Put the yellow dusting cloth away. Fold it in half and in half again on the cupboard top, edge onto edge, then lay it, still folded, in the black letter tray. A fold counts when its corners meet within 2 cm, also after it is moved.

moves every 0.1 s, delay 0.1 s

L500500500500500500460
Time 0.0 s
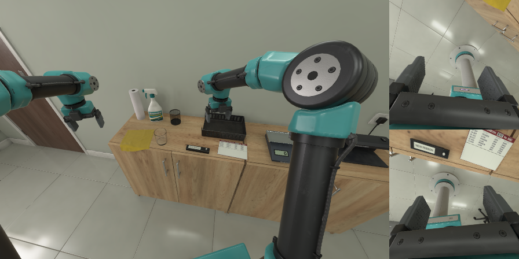C540 R528605400499600501597500525094 L385597374499600501597500524094

L501505504500504500460
L503513512500511500460
L507526523500521500460
L510539534500532500500
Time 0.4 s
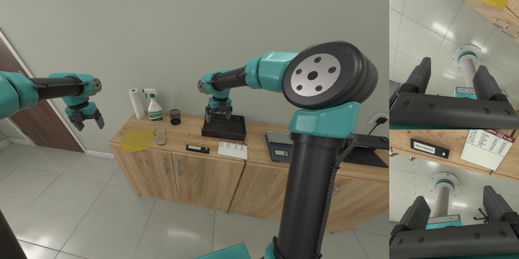C540 R528605400499600501597500525094 L386601378499600501599500513071

L512550544500541500500
L513557550500547500500
L514560552500549499500
L515561552500549499500
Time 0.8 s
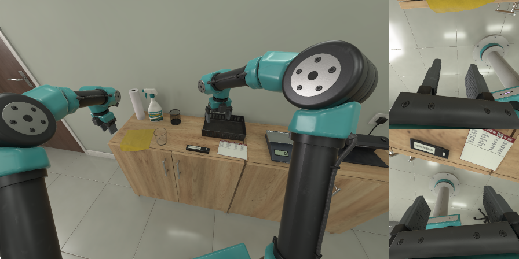C540 R528605400500600501597500525094 L391623397500600500587500451044

L514557548501545500500
L511549540501538500500
L508541533501531500500
L507536527501525500500
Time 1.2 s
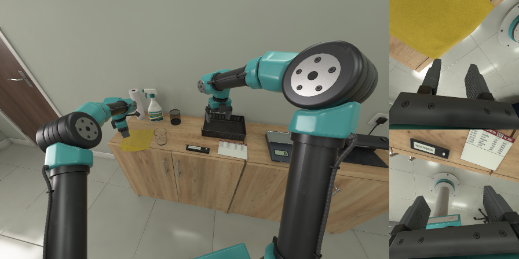C540 R528605400500600501597500525094 L397646417500600499541499409044

L506531523501521500500
L505529521501519500500
L504524516501515500500
L503517511500510500500
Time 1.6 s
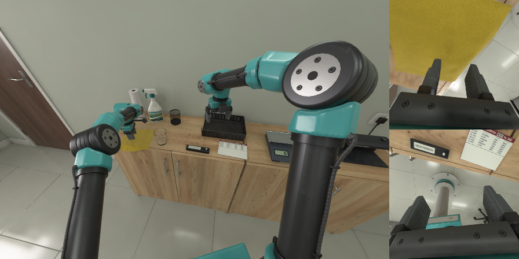C540 R528605400500600501597500525094 L399660427500600500511500401044

L501508506500506501500
L501504502
hold
hold
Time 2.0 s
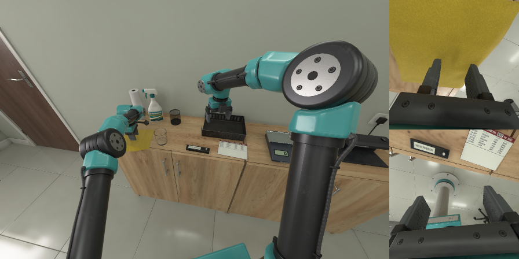C540 R528605400499600501597500525094 L400663429500600500503500400044

hold
L500505500
L499512501
L499518501500500499500
L499518501501500499500
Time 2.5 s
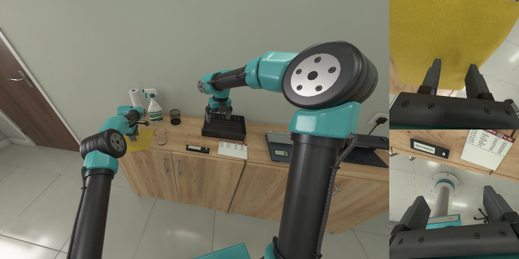C540 R528605400499600501597500525094 L400666429500600500503500400044

L500513500
L501508500
L500504500
L500503500
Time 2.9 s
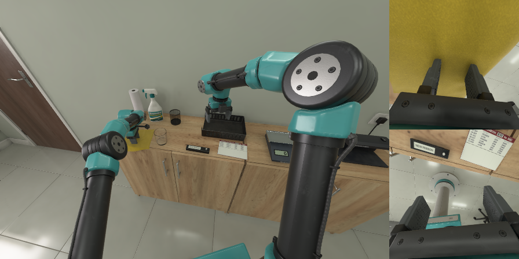C540 R528605400499600501597500525094 L400671429500600500503500400044

L499503500500501500500
L499503500500503500500
L498503500500506500500
L497502501500508500500
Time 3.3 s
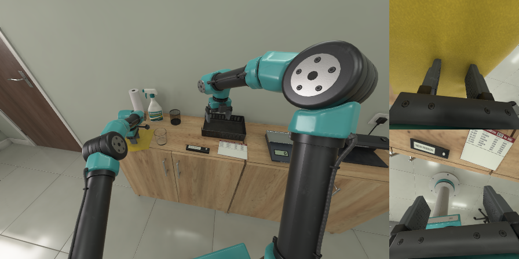C540 R528605400499600501597500525094 L399672429500600501501501400044

L495503501500511500500
L494503501500514500500
L494503500500515500500
L493503500500516499500
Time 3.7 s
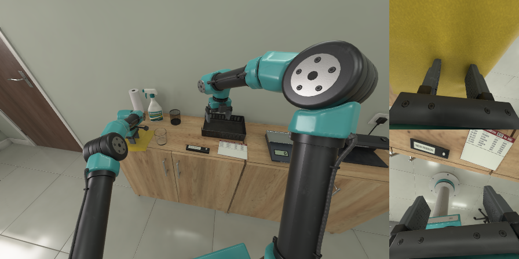C540 R528605400499600501597500525094 L398672430500600500488500401044

L492503501500517499500
L493503501500518500500
L494503501500517500500
L493503501500516500500
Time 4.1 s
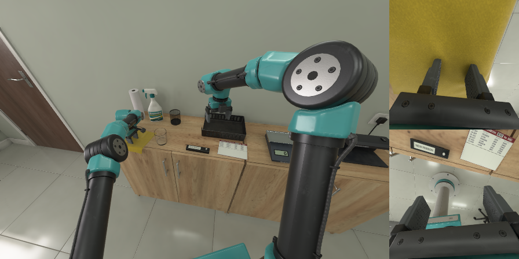C540 R528605400499600501597500525094 L395672430500600500462500408044

L493503501500514500500
L495503500500512500500
L496503500500510500500
L497503500500507500500
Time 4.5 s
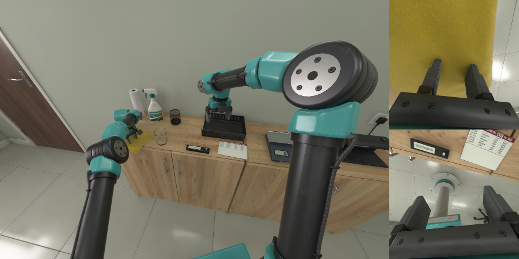C540 R528605400499600501597500525094 L393672430500600500444500417044

L499503500500504499500
hold
hold
L500503500500500500500
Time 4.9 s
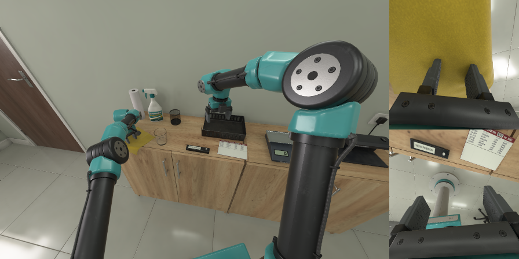C540 R528605400499600501597500525094 L392672431500600500438500421044

R500500500500500500460
R495502500501499500460 L500498500
R488505500502497500460 L500489500501500501500
R476511500503495501460 L500482500502500502500
R463516500505493502460 L500479500502500503486
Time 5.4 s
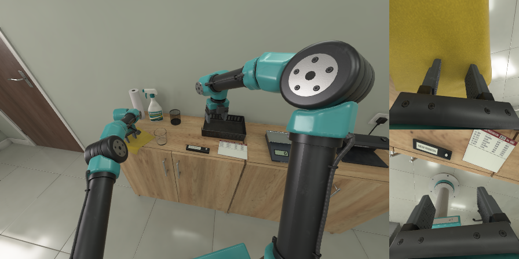C540 R526606400499600502596500527075 L392670430500600501438500421044

R450522500506490502465 L498485501503500504500
R441526499507487503500 L496493504504500505500
R433529500509486504500 L494499508505500506500
R427532500509485505500 L491500512506500507500
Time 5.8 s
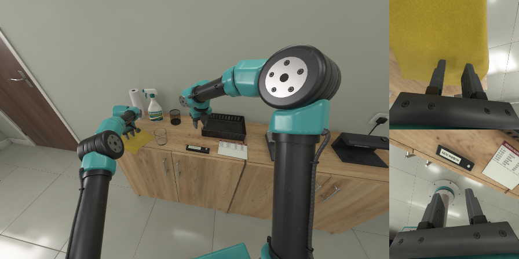C540 R502616400494599511590500543034 L391664432493600506438500421030

R424533499509484506500 L488501514506500508500
R424534499509483507500 L487502516506500509500
R427532500508484507500 L487500516507500508500
R430530500508485507500 L488501515506500507500
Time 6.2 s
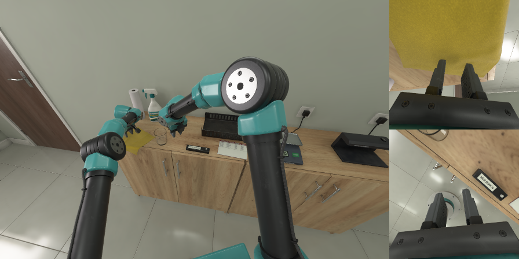C540 R469631399482596521577500563031 L386664438481597515438500421030

R437527500507487507500 L490500512505500506500
R447523500505489506500 L494501509503500505500
R460517500504492504500 L496501505
R473511501503494503500
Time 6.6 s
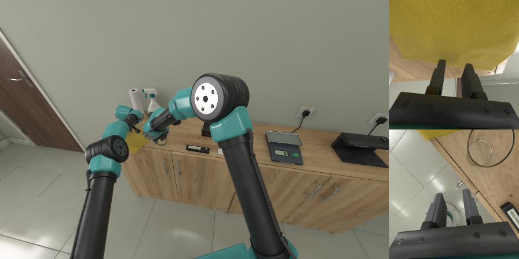C540 R444642399470592525565500576031 L382664442473594520438499421030

R485506500
R495502501501499502500 L500500500
hold
hold
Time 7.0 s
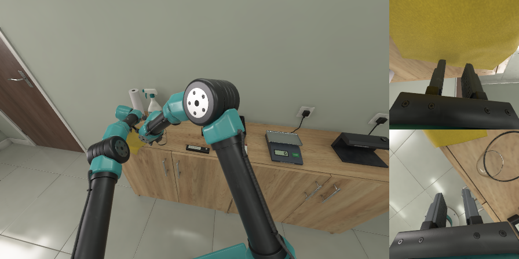C540 R438644399467591526561500579031 L382664443473594521438499421030

hold
R500500500 L501503501501500500500
L503509503
L504513503
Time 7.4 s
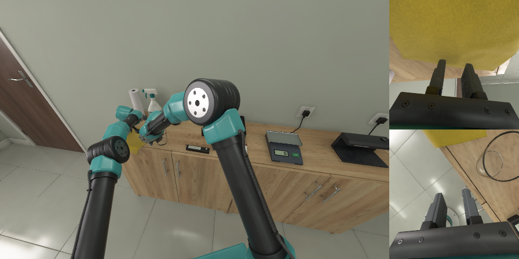C540 R438644399466590526562500579031 L382665443473594521438500421030

L505514504
L503509503
L501507501
L499503500
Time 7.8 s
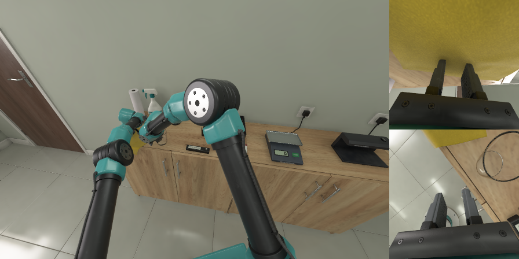C540 R438644399466590526562500579031 L384670444473594521438500421030

L500504500500499500490
hold
L501504499500500500490
L501504499500500500490
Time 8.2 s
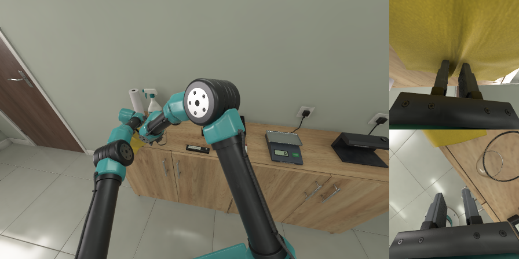C540 R438644399466590526562500579031 L384670444473594521439500421018

L500504500500500500491
L500503500500500500494
hold
L500504500
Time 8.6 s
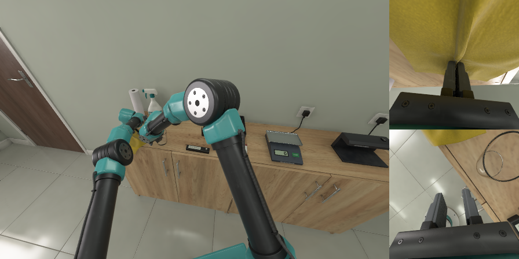C540 R438644399466590526562500579031 L384670444473594521439500421003

hold
L499504500
hold
hold
R493501505 L499503501503500497500
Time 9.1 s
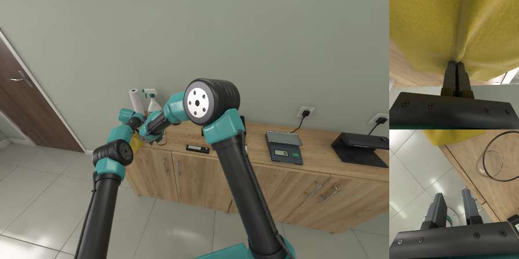C540 R438644399466590526562500579031 L384670444473594521439500421003

R484502512 L498503502508500494500
R474503519 L497502502514500490500
R467504526 L498502501518500486500
R461505530500500499500 L497502501521500483500
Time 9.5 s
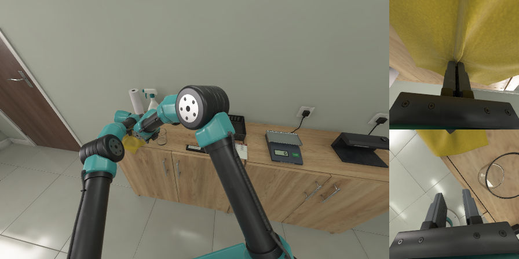C540 R430645405466590526562500579031 L383670445483592535440519423002

R460506530 L497502502523500482500
R467507524500500500500 L497502502520500484500
R476507519 L497502502516500487500
R480510516 L498502502514500489500
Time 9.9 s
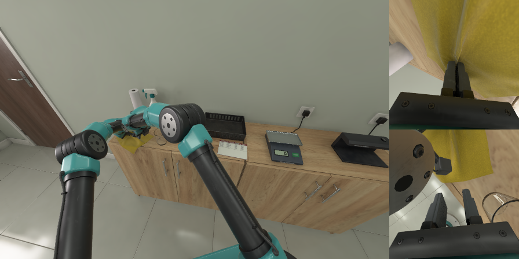C540 R415648416467591525561500579031 L382669446504579561448554434002

R482521514 L498502501512499491500
R485531512 L498502501509499493500
R489532509 L499502501
R492528506
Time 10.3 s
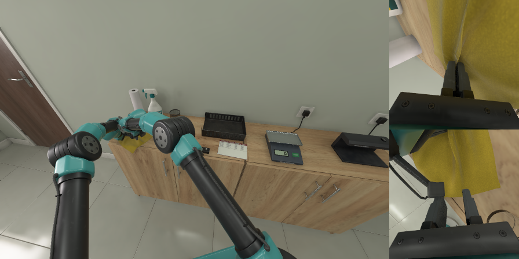C540 R408656421467591525561500579031 L381669446512568572456569442002

R497515503
R499504501
hold
R500500500
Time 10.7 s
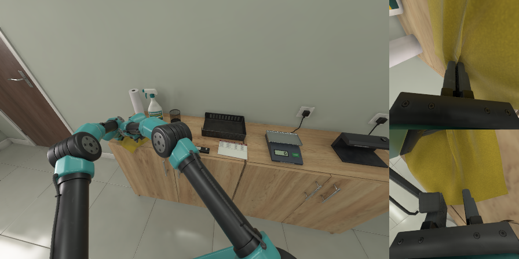C540 R406663423467591526561500579031 L381669446513567573456570443002

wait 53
R500501500
R501506502
R503513505
R504516507
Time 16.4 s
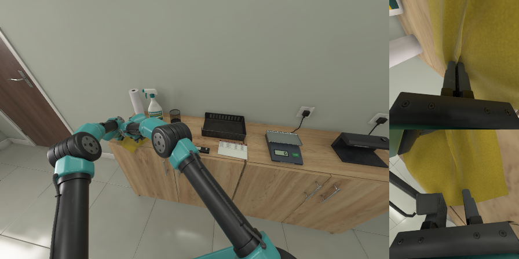C540 R406665424467591526561500579031 L381669446513567573456570443002

R503516506
R502509503
hold
R500500500
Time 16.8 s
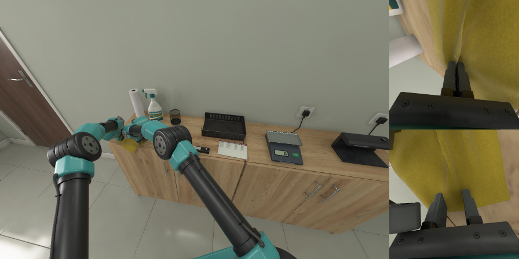C540 R407670426467591526561500579031 L381669446513567573456570443002

R499502500500500500490
R499502501
R499501501500500500481
hold
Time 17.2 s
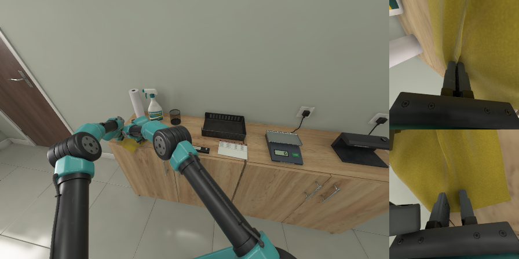C540 R407670426467591526561500579016 L381669446513567573456570443002

R501501499500500500494
R501502500500500500495
R499503501
R499503500
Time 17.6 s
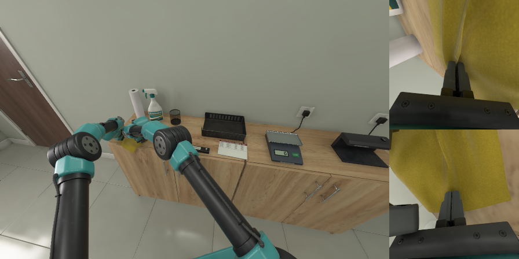C540 R407671426467591526562500579000 L381669446513567573456570443002

R501504499
R501504499
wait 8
R500500500
R500499499500500500536
